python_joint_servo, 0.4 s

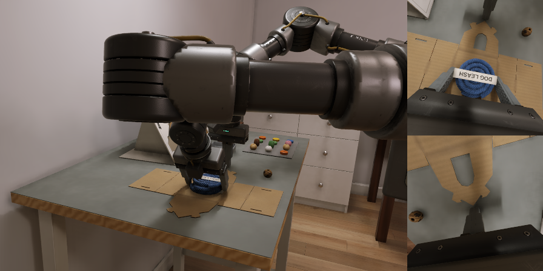R joints 110 0 -127 86 -57 21 -106, 555 -70 16, 1 -5 -100, 98 21 0, 0. L joints 92 39 -103 111 -44 1 83, 517 107 22, 12 -56 -82, -98 -20 0, 87. Torso joints 617. Camera 112 774 346, 51 -82 -25, -84 -54 4
right.servo_j([1.913, -0.001, -2.224, 1.500, -0.997, 0.368, -1.857])
right.gripper.move(0.000)
left.servo_j([1.603, 0.676, -1.797, 1.939, -0.764, 0.023, 1.451])
left.gripper.move(0.087)
torso.move(0.617)

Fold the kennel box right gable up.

right.servo_j([1.908, -0.003, -2.226, 1.497, -0.995, 0.365, -1.858])
left.gripper.move(0.082)
